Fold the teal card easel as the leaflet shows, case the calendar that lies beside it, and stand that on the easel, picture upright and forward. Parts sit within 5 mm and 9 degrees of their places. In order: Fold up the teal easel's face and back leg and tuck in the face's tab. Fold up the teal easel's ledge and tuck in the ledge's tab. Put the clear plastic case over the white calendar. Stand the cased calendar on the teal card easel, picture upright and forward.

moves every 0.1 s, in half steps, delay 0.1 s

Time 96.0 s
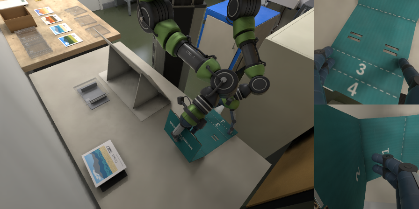C551 R529633321482598488583522552022t500479646i512518646m488518646e502565404 L576658352461574445422506563118t500568646i512433646m488433647e596568441

Rt500505498 Lm500504501
R500502500t500506498
R485506489505500491500
R456512473515500479500
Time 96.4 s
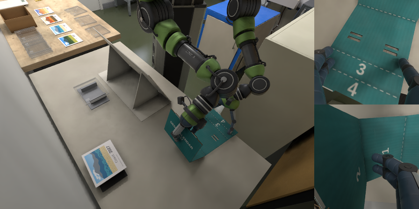C551 R528633321482598489583521552021t500480645i512518646m488518646e502565404 L576658352461574445422506563118t500568646i512433646m488433647e596568441

R433520459520500466500t500505499
R422524452524500460500t500504499 Lm500503501
R421528451525500457500
R422530454525500457500t500501500
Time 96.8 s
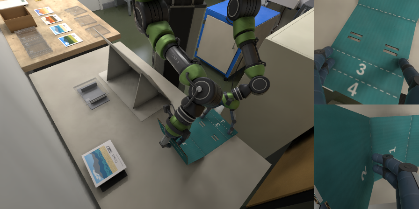C551 R518637314503600502585496553016t500485644i512518646m488518646e497564400 L576658352461574445422506563118t500568646i512433646m488433647e596568441

R436524462520500464500t500499500
R460514478t500498501 Lt500498500
Rt500497501
Rt500497501
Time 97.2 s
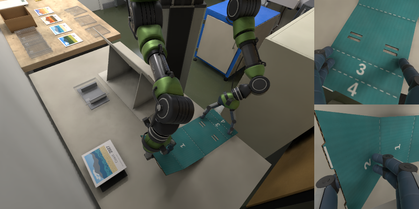C551 R510640310519598512582478552017t500483645i512518646m488518646e494563394 L576658352461574445422506563119t500568645i512433646m488433647e596568442

R500500500500500500500 Lm500503501
hold
Lt500499501
Rt500508500i500490500m500490500
Rt500518495i500483493m500483493 Lt500499502
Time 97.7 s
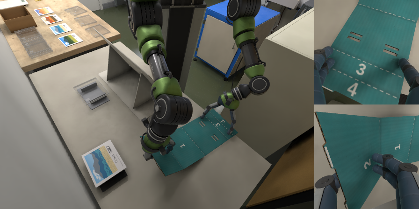C551 R510640310519598512582478552019t500481645i512517647m488517647e494563394 L576658352461574445422506563119t500568645i512433646m488433647e596568441

Rt500519495i500482493m500482493
Rt500520492i500486493m500486493 Lm500502501
Rt500521491i500483491m500483491 Lt500498501
Rt500521490
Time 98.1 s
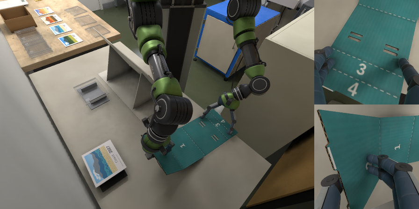C551 R510640310519597512582478552000t500491645i512509644m488509644e494563394 L576658352461574445422505563119t500569646i512433646m488433647e596568441

Ri500482490m500482490 Lt500498500
hold
hold
hold
R511486506498500505500 Lm500501501
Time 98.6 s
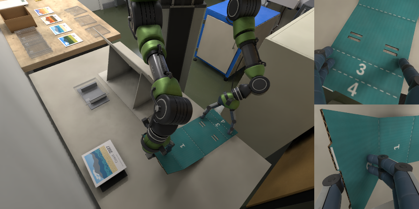C551 R510640310519597512582477552000t500492645i512508644m488508644e494563394 L576658352461574445422506563119t500568645i512433646m488433647e596568441

R524472516495500509500
R539460525493500514500
R548456532490500517500
R554454536489500520500
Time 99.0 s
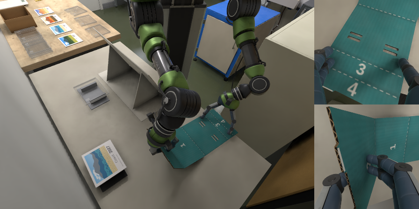C551 R514636312514599509583483553000t500493645i512507643m488507643e495564397 L576658352461574445422506563118t500568646i512433646m488433647e596568441

R557452539487500521500
R563452541488500522500
R568454543486500523500
R573460545487500525500
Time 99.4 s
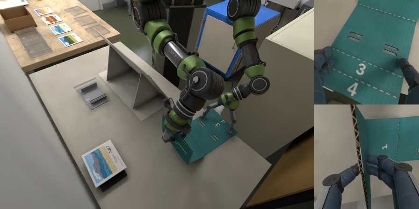C551 R524626319500600500585500553000t500493644i512507643m488507643e498565404 L576658352461574445423506563118t500568645i512433646m488433647e596568441

R576466548487500525500 Lt500499500
R579472549488500524500
R580478551488500522500
R582484552488500522500 Lt500500501m500501500
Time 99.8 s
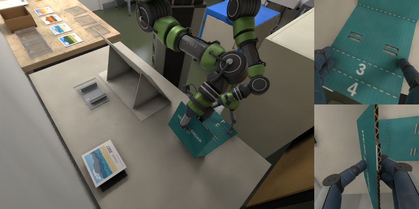C551 R536620327486599491583517552000t500494644i512508644m488508644e503565406 L576658352461574445422506563118t500568645i512433646m488433647e596568441

R582490550487500521500
R559496538491500515500
R533500521497500508500
hold
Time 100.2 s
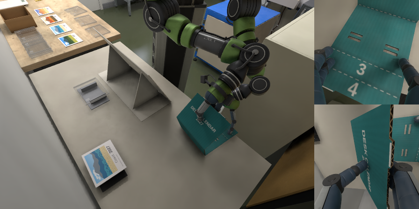C551 R547618333476596484581529551000t500494644i512509644m488509644e508564406 L576658352461574445423506563119t500569646i512433646m488433647e596568441

Rt500517492
hold
hold
R489496494503500497500t500509496i500491495m500490495
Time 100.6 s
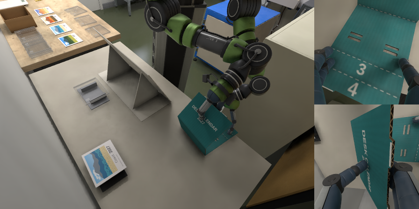C551 R547618333476596484581529551000t500494644i512509644m488509644e509564406 L576658352460574445423506563119t500569646i512433646m488433646e596568441

R479488487504500494500t500501500i500499500m500499500
R462480477505500491500t500498500i500501500m500501500 Lt500499500
R446476468507500491500t500497500i500502500m500502500
R423472456508500488500t500496500i500503500m500503500 Lm500500501
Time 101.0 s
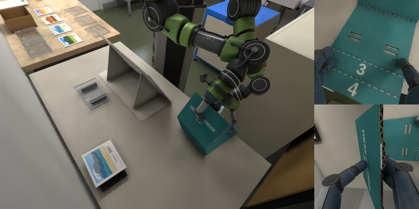C551 R542616330479597487582525551002t500491644i512510645m488510645e506564406 L576658352461574445423506563119t500569645i512433646m488433646e596568441

R407468443509500485500t500489500i500509500m500509500
R396468437509500485500t500478500i500518501m500518501 Lt500499501
R392474432509500485500t500469500i500525502m500525502
R389486431510498483500t500464498i500529501m500529501
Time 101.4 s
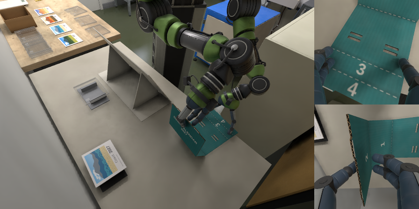C551 R526611320488599493584514553038t500471645i512526646m488526646e500565405 L576658352461574445422506563119t500568646i512433646m488433647e596568441

R386496428510498483500t500477500i500524501m500524501
R386510430511500480500t500489501i500514500m500514500
R390520433511500480500t500499502 Lm500499500
R399538440511500480500t500501501
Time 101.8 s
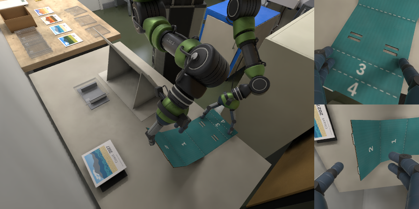C551 R508611309499600500584501554083t500449645i512548647m488548647e496564399 L576658352461574445423506563119t500568646i512433646m488433647e596568441

R413554447511500480500
R440574464512500478500
R469588483513500475500
R497598499516500472500 Lm500499499
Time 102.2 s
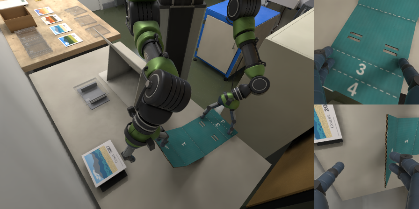C551 R497622302512599508583485553082t500449646i512549647m488549647e492562392 L576658352461574445423506563119t500568646i512433646m488433647e596568441

R518596512516500472500
R540574524514502472500
R558546536513502475500
R573516545512500478500
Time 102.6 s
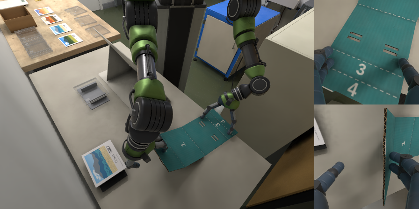C551 R503636305528595517580467551082t500449646i512549647m488549647e491561388 L576658352460574445423505563119t500568646i512433646m488433646e596568441

R580498551511500480500
R582486552510500483500 Lt500499500m500500501
R582482552511500485500
R584484552509500485500
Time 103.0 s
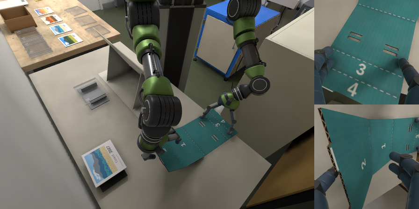C551 R516634314537590523576456548082t500449646i512549647m488549647e493563393 L576658352460574445423505563119t500568645i512433646m488432646e596568441

R584488552506500489500
R582494552 Lt500499500
R579500554 Lt500501500
R572506554499500503500 Lt500500501
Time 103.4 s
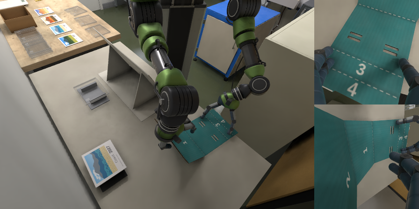C551 R530633323541588525574452547082t500449646i512549647m488549647e495564399 L576658352461574445423506563119t500568645i512433646m488432647e596568441

R565512557497500508500
R560518566494500516500
R558530578491500519500t500511502
R557536589488500522500t500519503
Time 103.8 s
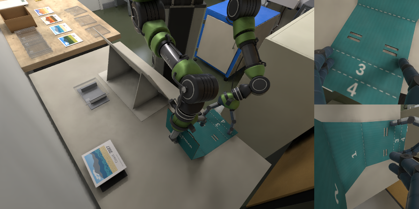C551 R538633330531593519579463550102t500429641i512549647m488549647e497565405 L575658352460574446423505563120t500569646i512433646m488431646e596568441

R553540591489500520500t500528505 Lt500499500
R539534568492500512500t500532505
Rt500534504 Lt500494501m500507502
Rt500532502 Lt500493502m500509503
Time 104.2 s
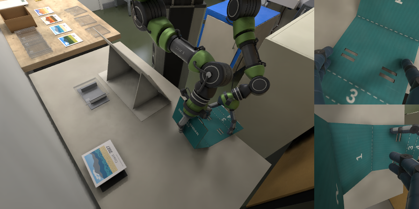C551 R544636341518598512583478552095t500437644i512549647m488549647e497567411 L576659353460574446423505564126t500574643i512433646m488426645e596568441

Rt500534501 Lt500491502m500510503
Rt500536500 Lt500490503m500512504
Rt500537500 Lt500490504m500513504
Rt500538499 Lt500489504m500514504
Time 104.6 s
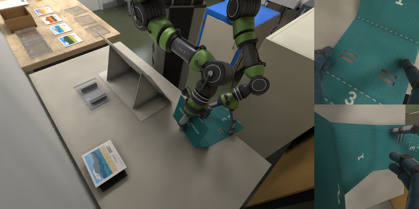C551 R543636340518598512583479552091t500440644i512549647m488549647e497567411 L575659353460574446423505564126t500573643i512433646m488426645e596568441

R510518513t500539498 Lt500488504m500516504
Rt500539497 Lt500488504m500516504
Lt500487505m500517505
R508514510505500491500t500535497i500503500m500503500 Lm500517505
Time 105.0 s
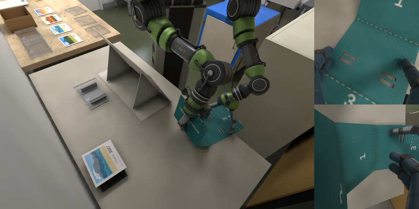C551 R543636341518598511583479552087t500445645i512549647m488549647e497567411 L575659353460574446423505564124t500571644i512433646m488429645e596568441

R497498503504506494500t500534497 Lt500487504m500517505
R482476492501512497500 Lm500518504
R466452482498514501500 Lt500486504m500518504
R454434474494514507500t500522497 L497516497t500485504m500518504
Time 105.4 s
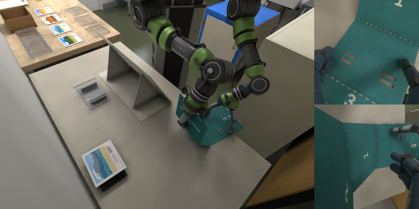C551 R541632339517598510585480548066t500468644i512551647m488551647e496567411 L576658352460574446423505564122t500571645i512433646m488431646e596568441

R442414464491510515500t500507499 L487516490498494496500m500518504
R431402455491504519500t500495502 L476514480498492496500
R426406446491500519500t500488503 L465514469498488496500t500485504m500518504
R420418438492498516500t500484503 L458516461499486498500
